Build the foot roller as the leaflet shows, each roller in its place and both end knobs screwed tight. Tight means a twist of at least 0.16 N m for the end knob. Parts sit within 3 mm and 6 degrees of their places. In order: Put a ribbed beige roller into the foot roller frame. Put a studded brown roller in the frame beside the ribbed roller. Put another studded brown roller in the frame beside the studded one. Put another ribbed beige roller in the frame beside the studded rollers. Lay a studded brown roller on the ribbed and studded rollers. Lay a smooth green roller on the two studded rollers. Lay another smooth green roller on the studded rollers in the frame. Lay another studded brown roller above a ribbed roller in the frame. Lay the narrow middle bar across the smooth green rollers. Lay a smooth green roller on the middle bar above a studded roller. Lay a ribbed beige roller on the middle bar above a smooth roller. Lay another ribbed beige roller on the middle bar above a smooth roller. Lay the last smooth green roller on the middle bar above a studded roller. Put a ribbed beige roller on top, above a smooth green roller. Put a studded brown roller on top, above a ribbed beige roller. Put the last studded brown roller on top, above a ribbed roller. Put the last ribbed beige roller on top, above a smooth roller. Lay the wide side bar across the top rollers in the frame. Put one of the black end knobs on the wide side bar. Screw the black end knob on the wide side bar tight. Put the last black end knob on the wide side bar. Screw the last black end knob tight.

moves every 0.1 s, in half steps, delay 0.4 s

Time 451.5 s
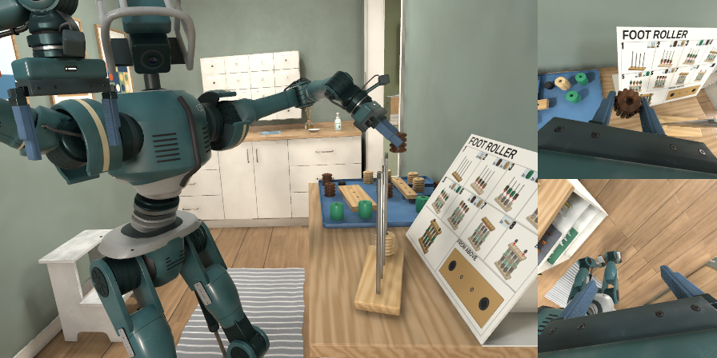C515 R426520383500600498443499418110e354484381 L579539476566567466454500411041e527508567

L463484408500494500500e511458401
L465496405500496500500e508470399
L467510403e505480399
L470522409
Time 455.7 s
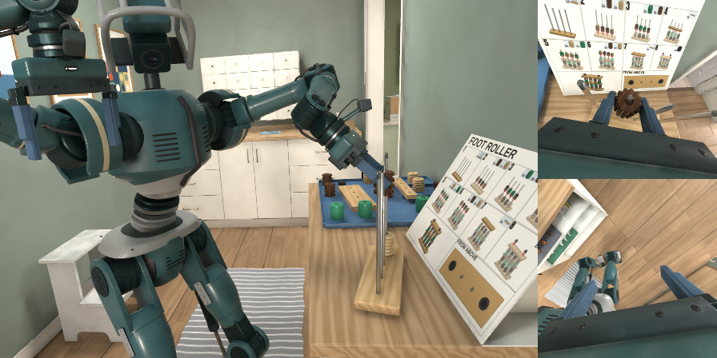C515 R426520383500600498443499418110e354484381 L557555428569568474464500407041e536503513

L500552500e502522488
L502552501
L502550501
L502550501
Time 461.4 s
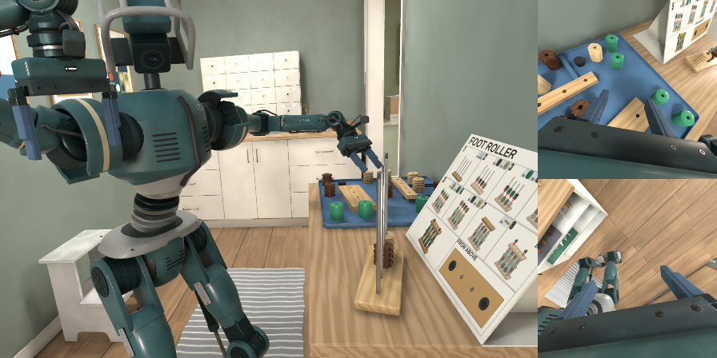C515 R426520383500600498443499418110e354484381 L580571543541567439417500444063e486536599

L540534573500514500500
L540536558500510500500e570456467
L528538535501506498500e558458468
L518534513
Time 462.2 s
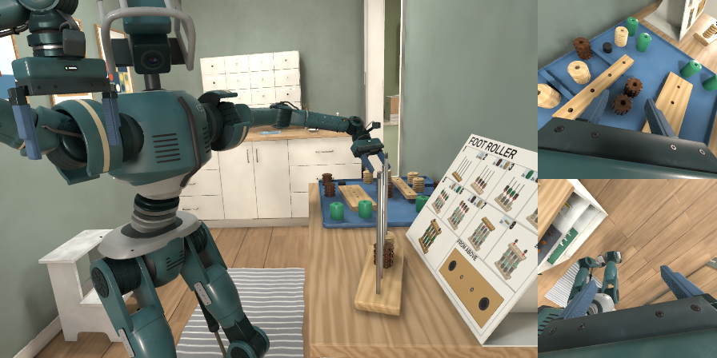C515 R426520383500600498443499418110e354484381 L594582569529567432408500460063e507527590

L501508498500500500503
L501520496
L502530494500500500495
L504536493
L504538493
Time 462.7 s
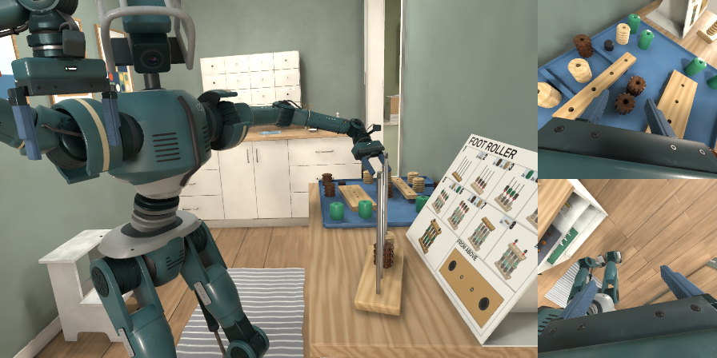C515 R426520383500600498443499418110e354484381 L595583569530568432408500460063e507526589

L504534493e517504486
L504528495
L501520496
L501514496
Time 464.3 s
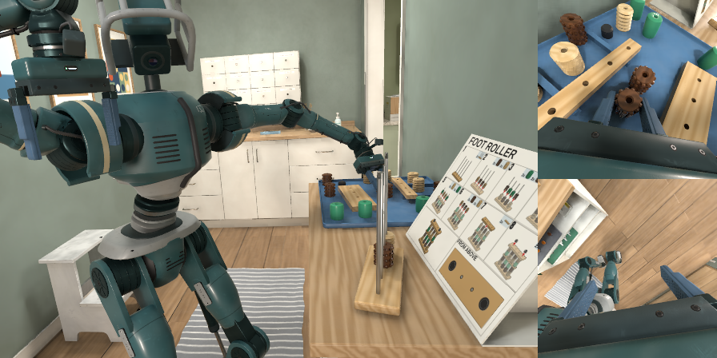C515 R426520383500600498443499418110e354485381 L596596566530568432408500460041e514526584

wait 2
L500486500
L498470499
L497452492500498500500
L493436484e450508537
Re501498498 L489422472500494500500e446508536
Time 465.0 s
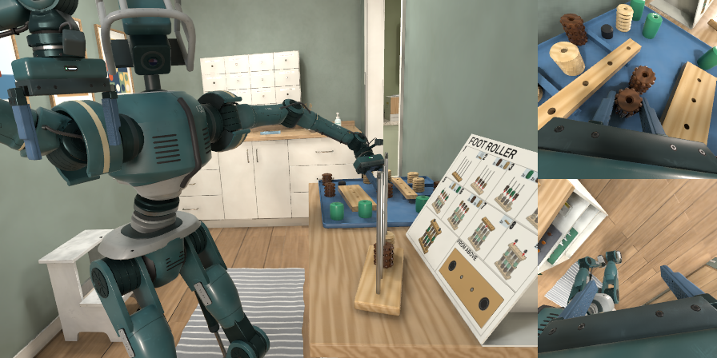C515 R426520383500600498443499418110e354485381 L596596566529568433408500460041e514526585

L484412463500492500500
L479412453500490500500
L476414442498490499500
L474426435500488500500
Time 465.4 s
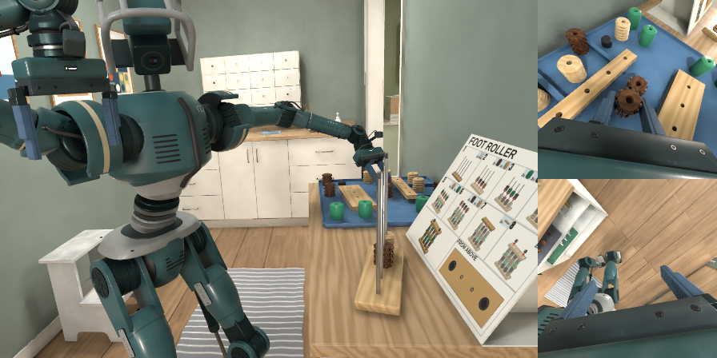C515 R426520383500600498443499418110e354484381 L595587565530568433409500459041e507527590

L475436431499486502500
L476442427499486502500
L474444423499484502500
L474444420500484500500
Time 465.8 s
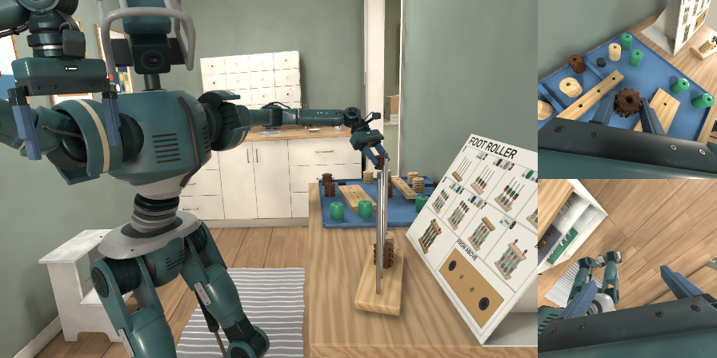C515 R426520383500600498443499418110e354484381 L591569555535568435412500453041e496529596

L475442415498484499500e507498498
L475448413499482502500e516498493
L473454411499482502500e528494489
L475456413500482500500
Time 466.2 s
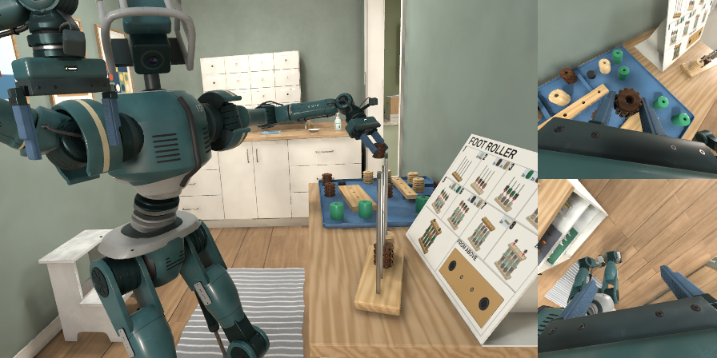C515 R426520383500600498443499418110e354484381 L585556540541568440418500443041e492528598

L475460413500482500500
L480462412497480500500
L483470409499480502500
L486470409499480502500
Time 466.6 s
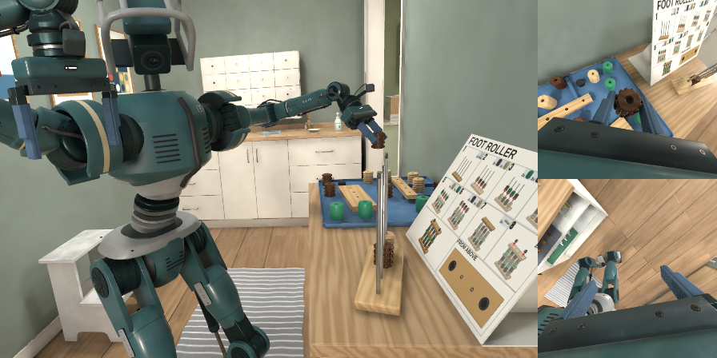C515 R426520383500600498443499418110e354485381 L579544520550568446426500432041e497526596

L484466408500480500500
L483466406500480500500e577468429
L482470404500482500500
L482472404500482500500
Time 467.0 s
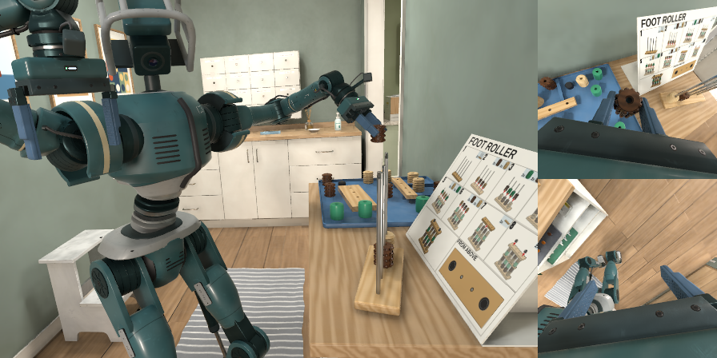C515 R426520383500600498443499418110e354485381 L574537502557568453436500423041e510523588

L480476404500482500500
L474478404498484499500
L473482406498486499500e541462396
L474486404500486500500e532460391
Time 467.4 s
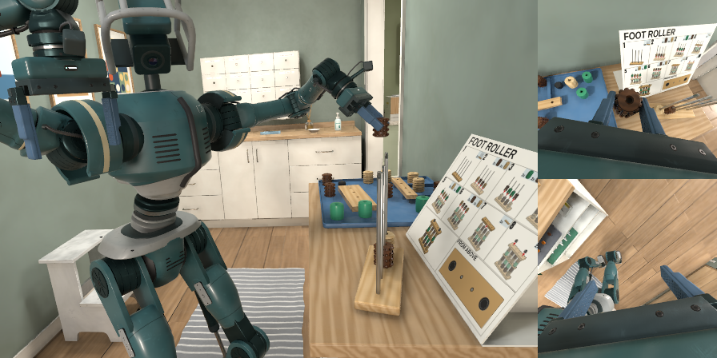C515 R426520383500600498443499418110e354484381 L571531485562568461446500416041e522518576

L475490403500488500500e522458390
L475496403500492500500e514464394
L475498405500494500500e506472397
L474502404
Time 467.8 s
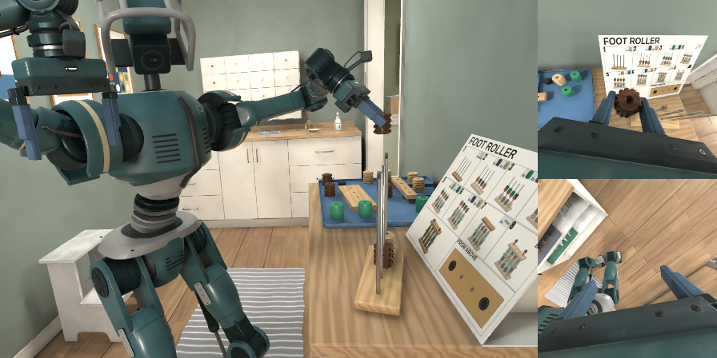C515 R426520383500600498443499418110e354485381 L565526462567568469458500409041e535508548

L472508403498498499500
L474516404
L476522408
L480526425500500500500
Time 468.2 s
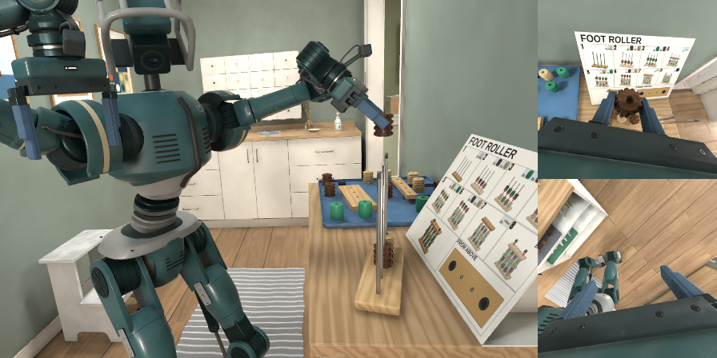C515 R426520383500600498443499418110e354485381 L561525445568568473463500407041e537503531

L483528443
L487526460
L491522477
L495514488
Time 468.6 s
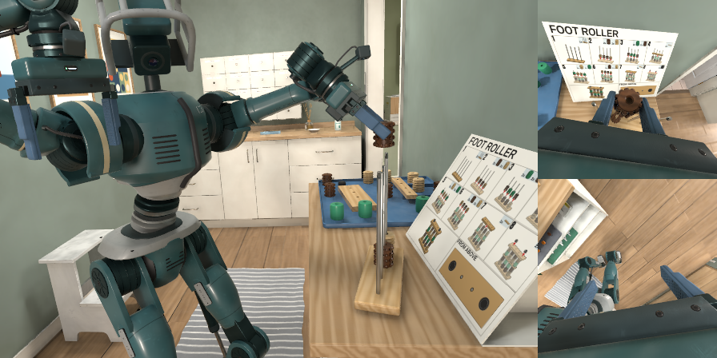C515 R426520383500600498443499418110e354485381 L555529423569568474465500406041e534503507

L498510496
L498504499
hold
hold
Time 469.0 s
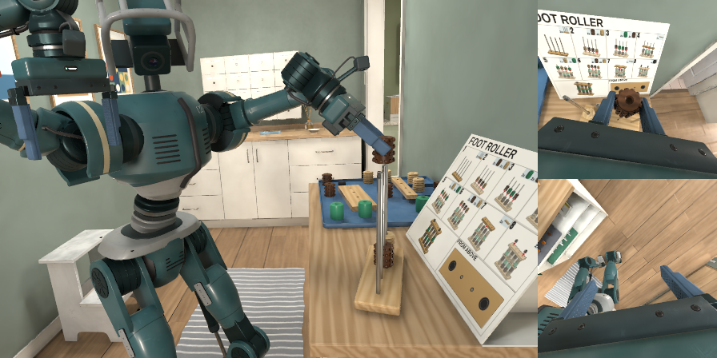C515 R426520383500600498443499418110e354485381 L552534415569568474465500406041e533505501

L498502499
L497504497
L496506499
L497508500
L499510502
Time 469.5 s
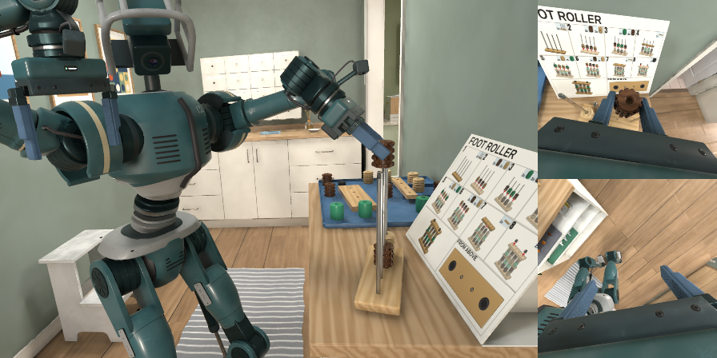C515 R426520383500600498443499418110e354485381 L552534415569568474465500406041e533505501

L502510501
L502510501
L500510500
L500510500
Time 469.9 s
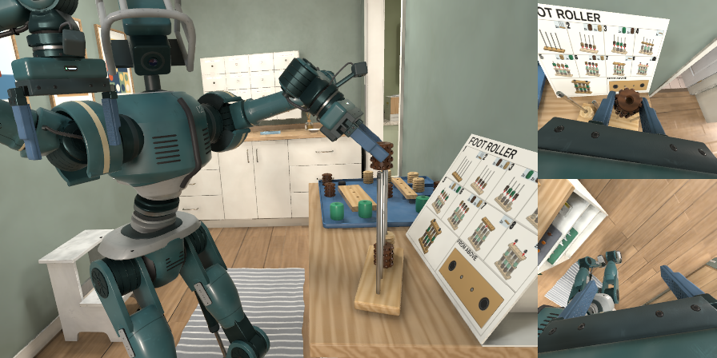C515 R426520383500600498443499418110e354485381 L551536414569568474465500406041e533505500

L500510500
L500512500
L500512500
L500512500
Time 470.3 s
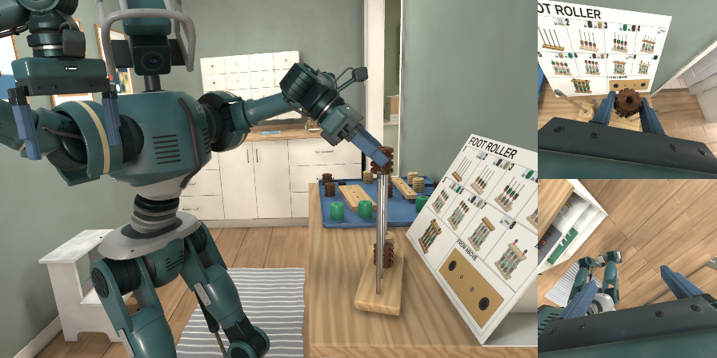C515 R426520383500600498443499418110e354485381 L551538415569568474465500406041e533507501

L500512500
L500508500
L500504500
hold
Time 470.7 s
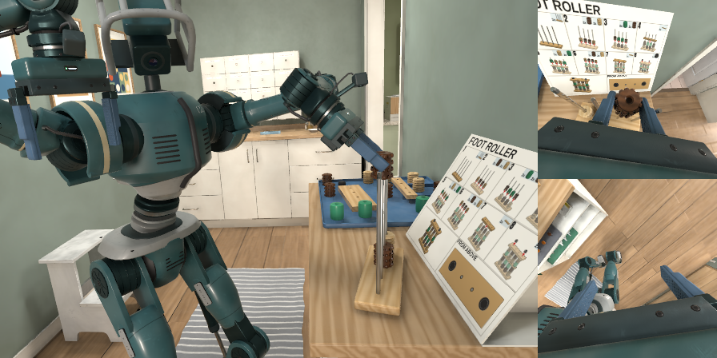C515 R426520383500600498443499418110e354485381 L551540415569568474465500406041e534508501

hold
hold
L500510500
L498522499
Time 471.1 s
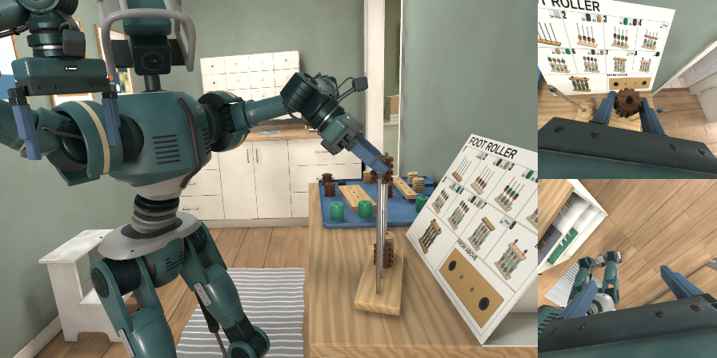C515 R426520383500600498443499418110e354485381 L551542415569568474465500406041e534509501

L498536499e503510500
L497546500
L497552503
L497554503
L499552502
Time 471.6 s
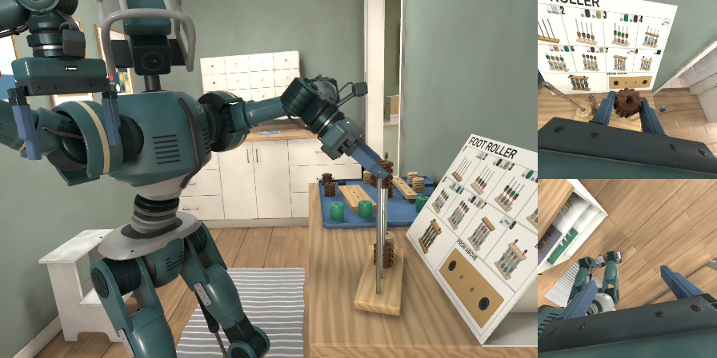C515 R426520383500600498443499418110e354485381 L551546414569568474465500406041e534510500

L499552502
L499552502
L497552500
L497552500
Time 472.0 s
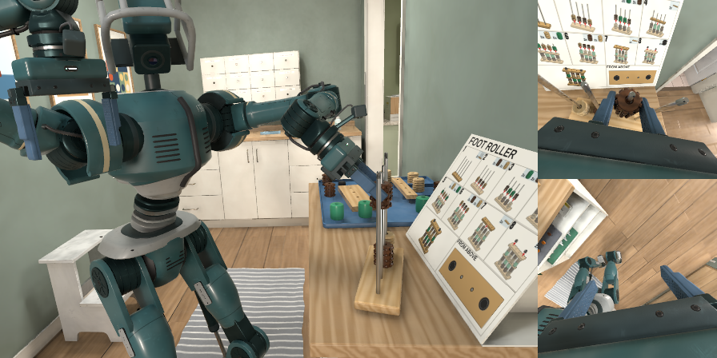C515 R426520383500600498443499418110e354484381 L551557415569567474465500406041e535515500

L497554503
L497552503
L497552503
L499548502e498518496
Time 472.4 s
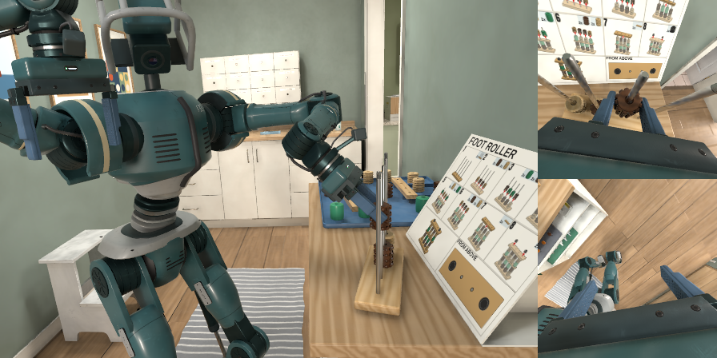C515 R426520383500600498443499418110e354484381 L551567415569567474465500406041e535520500

L497550500
L497548500
L497548500
L497542500
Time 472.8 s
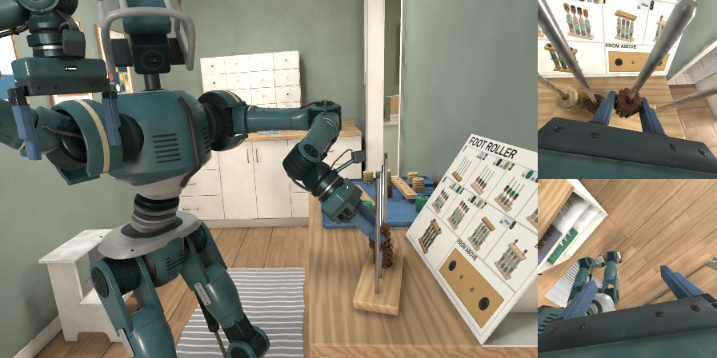C515 R426520383500600498443499418110e354484381 L551577415569567474465500406041e535525499

L498534499
L498522499
L498514499
hold
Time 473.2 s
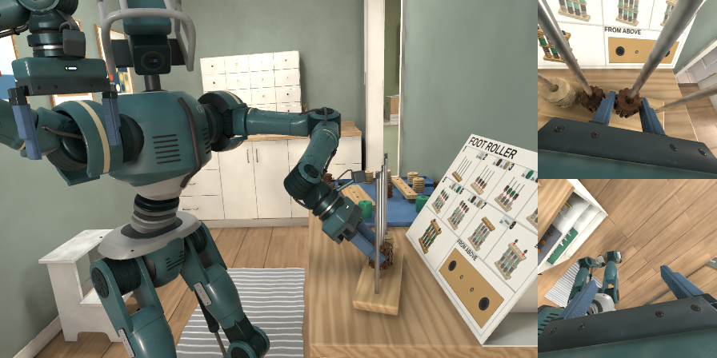C515 R426520383500600498443499418110e354485381 L551588415569567474465500406041e534531498

L498502499
hold
hold
L498500499500500500514
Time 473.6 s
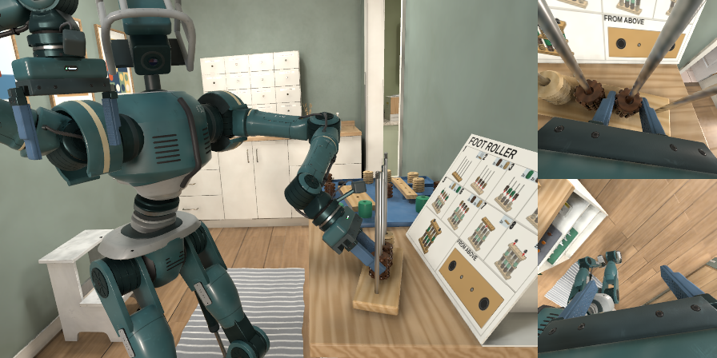C515 R426520383500600498443499418110e354485381 L551592415569568474465500406041e534533497

L498500499500500500506
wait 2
L497498503
L492494503
L482488506
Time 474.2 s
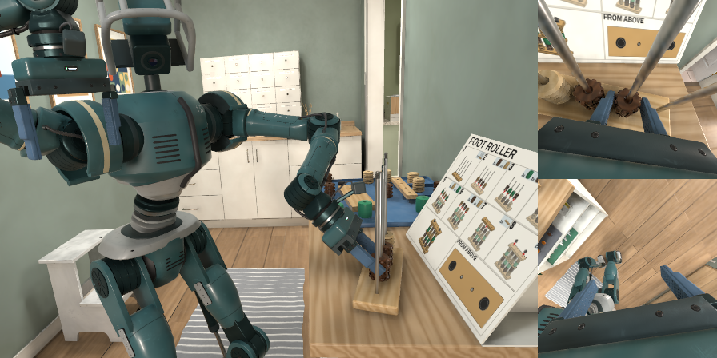C515 R426520383500600498443499418110e354485381 L550592415569568474465500406047e534533497

L470482511
L460478516
L455478519
L463484516e502486501
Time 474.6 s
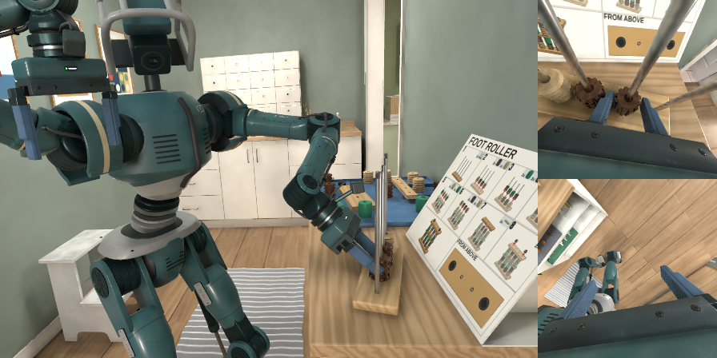C515 R426520383500600498443499418110e354485381 L549591415569567474465500406047e534533497

L482492509
hold
L500502500
hold
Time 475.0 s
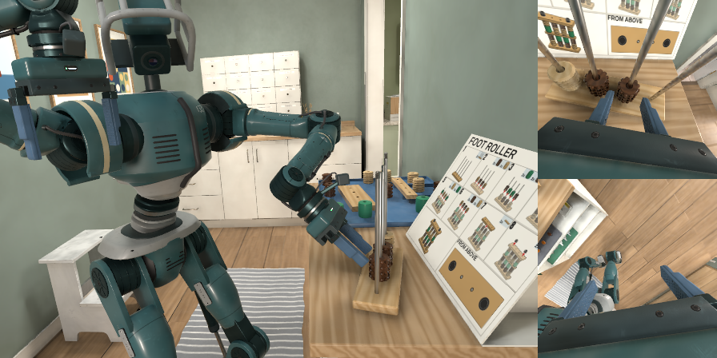C515 R426520383500600498443499418110e354484381 L541587419569567474465500406047e534531498

L499494510500500500515
L499482526
L504470548
L509462573
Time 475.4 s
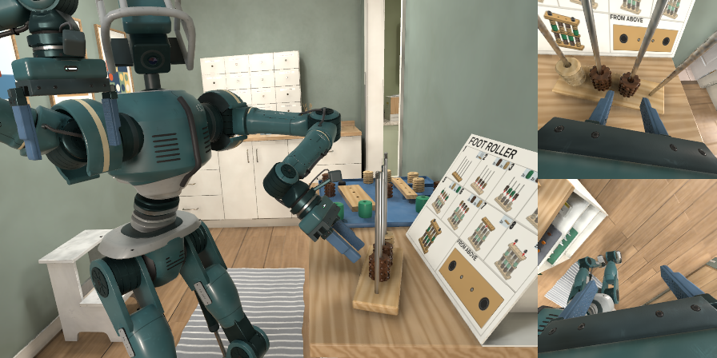C515 R426520383500600498443499418110e354484381 L540586419569567474465500406047e534530498

L513464590
L515468600
Re502500501 L517474601e511476604
L520478596e503478605
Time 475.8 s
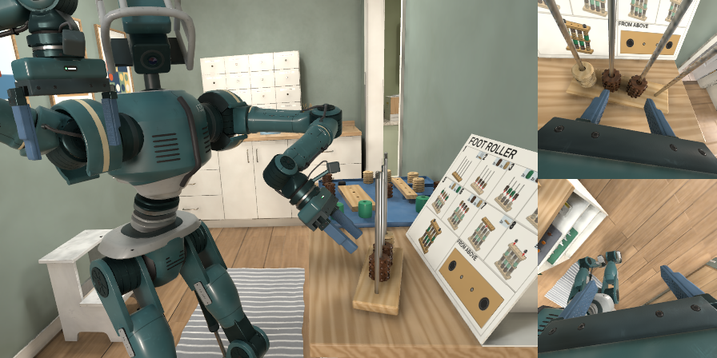C515 R426520383500600499443499418110e354484381 L540581429569567474465500406062e537527507

L520484596502500501500e495484611
L520488603e484494620
L519488601e474494620
L523490596e466496621
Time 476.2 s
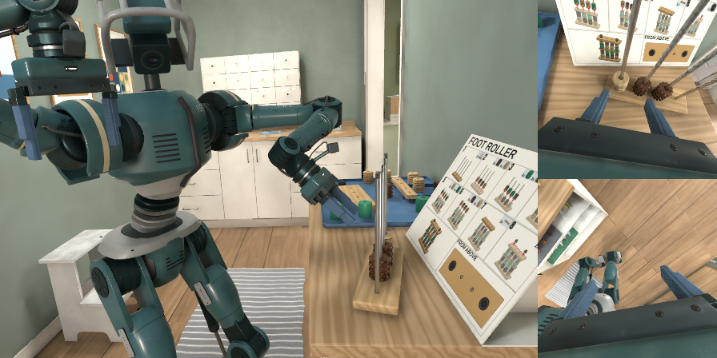C515 R426520383500600499443499418110e354485381 L544575449569567474464500407062e540522528

L524490592
L526492596
L524498599
L525498603
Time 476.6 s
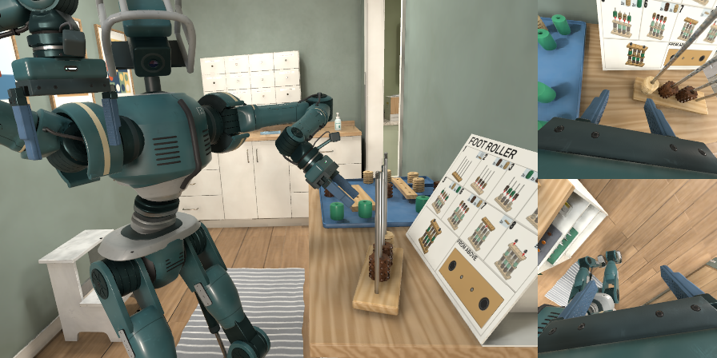C515 R426520383500600498443499418110e354485382 L548573467569568474464500407062e537521547

L522500603
L522496600e390522595
L525494600e383524582
L527496601
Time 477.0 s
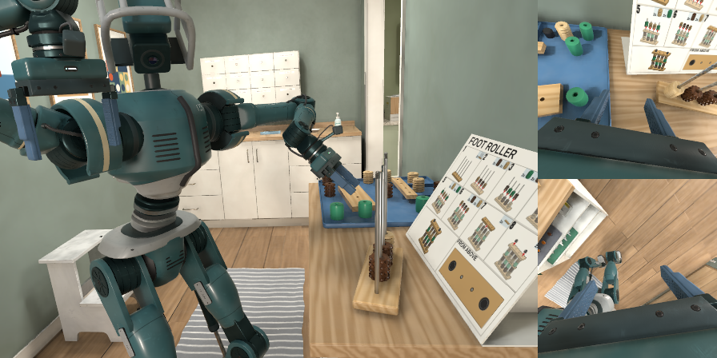C515 R426520383500600499443499418110e354484381 L554571490569568474464500407062e520523578

L528498603
L527500604500500500500
L527500601
L527500601e422502518
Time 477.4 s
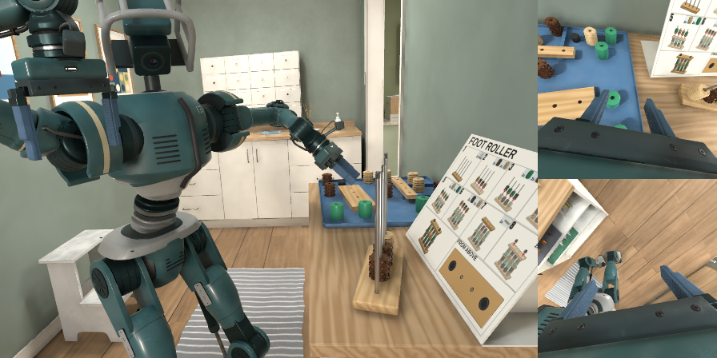C515 R426519383500600499443499418110e354485381 L558570509569568474464500407062e503527593

L525500597e436500511
L525500600e444494507
L526500599e456488505
L528506597e468488504
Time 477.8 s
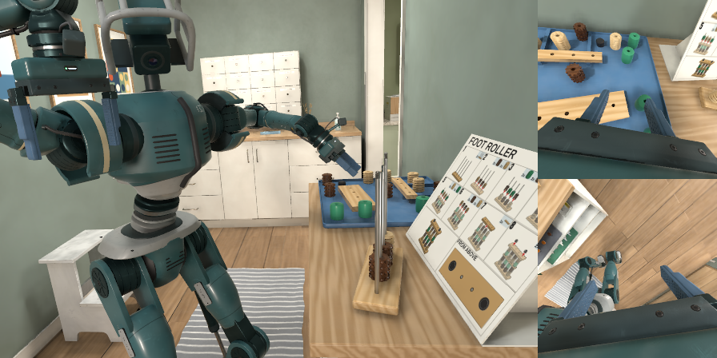C515 R426520383500600498443499418110e354485381 L564571530568568473464500407062e481528602

L529506598e480492502
L532506598e489498501
L530508597e497506500
L528508597e500512500
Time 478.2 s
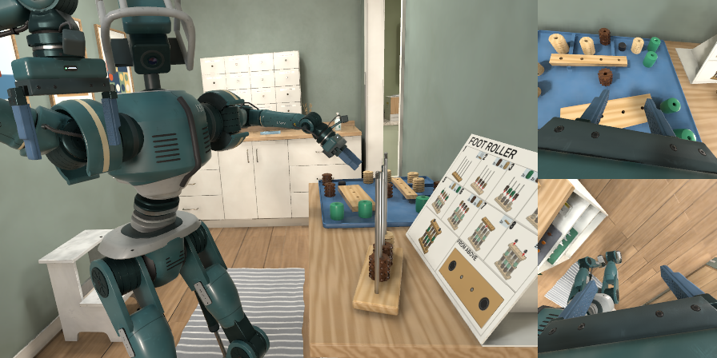C515 R426520383500600498443499418110e354485381 L570571553568568473464499407062e467527604

L526510596e507522498
L530512591
L533516588
L534524589
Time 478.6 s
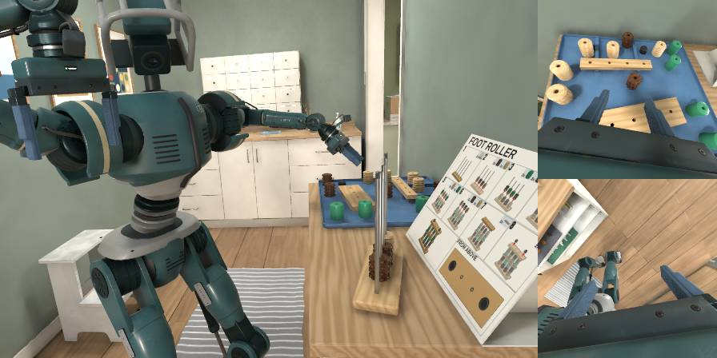C515 R426520383500600499443499418110e354485381 L577572574569568473464499407062e466528604

L534526584e539526494
L531528571
L524528552
L518528531
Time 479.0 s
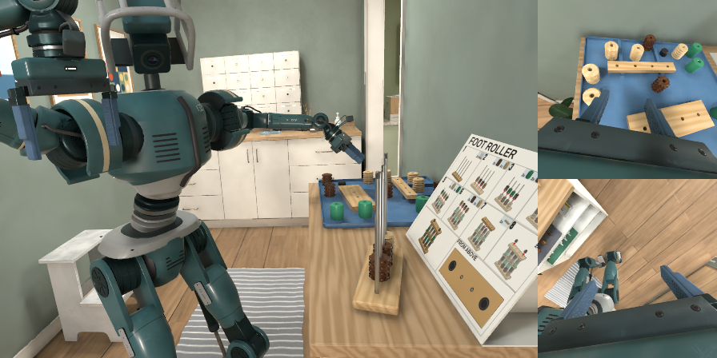C515 R426520383500600498443499418110e354484381 L582575590569568473464499407062e469531603

L512522513
hold
L502502501
hold
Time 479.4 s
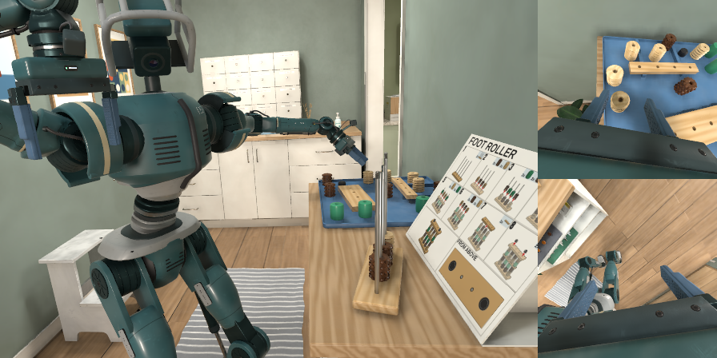C515 R426520383500600498443499418110e354485382 L589582604568568473464499407062e479536601

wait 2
L501510498500500500503
L505518497
L508528497
L511534496500500500495
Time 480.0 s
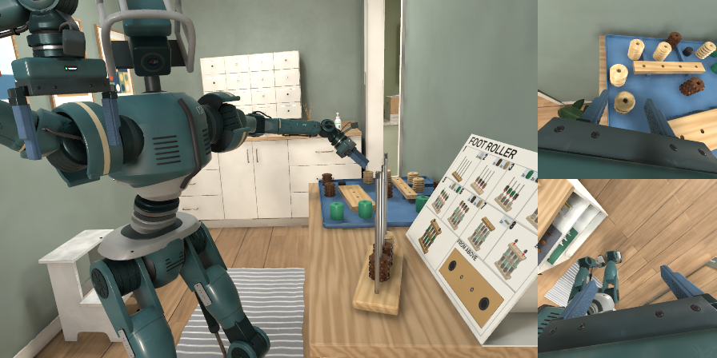C515 R426520383500600498443499418110e354485382 L590583605569568474464500407062e480536601

L511540496
L511538496
L507532498
L507522498
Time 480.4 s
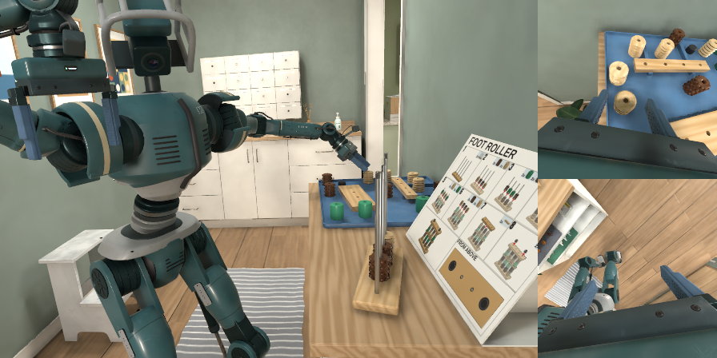C515 R426520383500600498443499418110e354485382 L591589604568568474464500407060e482537600

L507514498
L504508498
hold
hold
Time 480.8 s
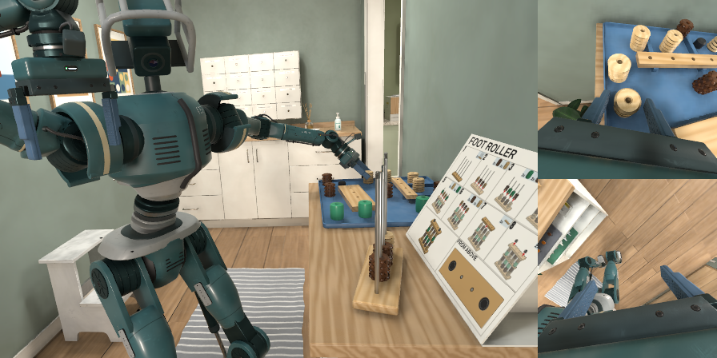C515 R426520383500600498443499418110e354485382 L593595604569568474464500407060e485539599

L500500500500500500460
L500500500500500500460
L500500500500500500460
L500500500500500500460
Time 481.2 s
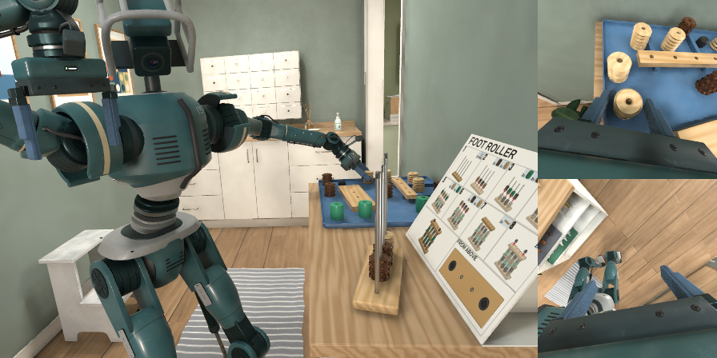C515 R426520383500600498443499418110e354485382 L593596603569568474464500407060e486540599

L500500500500500500490
L500500500500500500490
L500500500500500500490
hold
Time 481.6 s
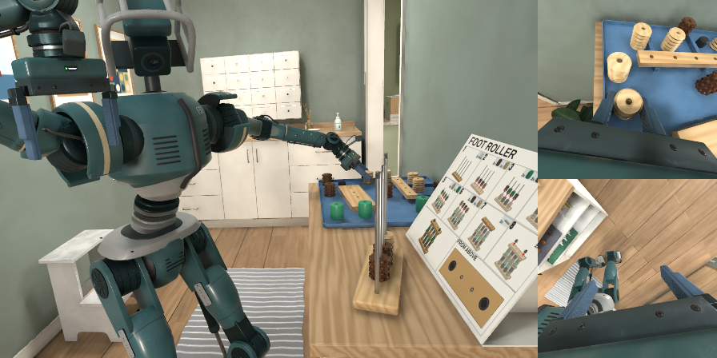C515 R426520383500600498443499418110e354485382 L594596603569568474464500407041e486540599

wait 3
L498486499
L498470499e490496502
L498452493
L497438485
L489426467
L481420452
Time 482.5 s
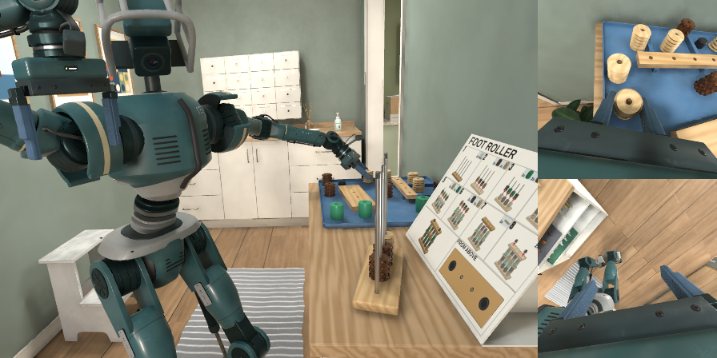C515 R426520383500600498443499418110e354485381 L593593603568568474464500407041e485539599

L477420441e464476511
L478422434e469480508
L479430429e476482506
L479436427
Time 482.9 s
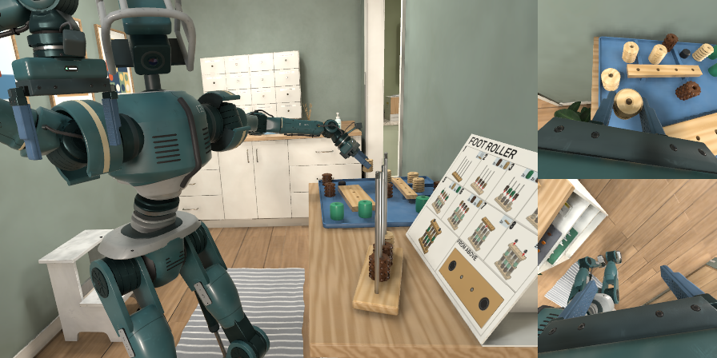C515 R426520383500600498443499418110e354485381 L592581599569568474464500407041e481535601

L481442423
L484442420
L482446416e503486500
L480450412e508492499
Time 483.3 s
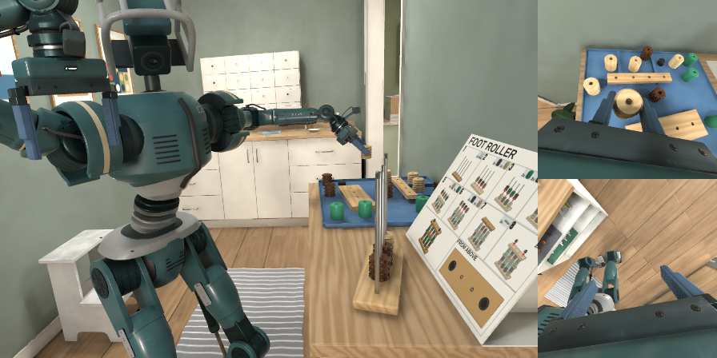C515 R426520383500600498443499418110e354485382 L586564583569568474464500407041e474529603

L479456411e514494499
L478460408e521492497
L481460408e531492495
L484462408e541494493
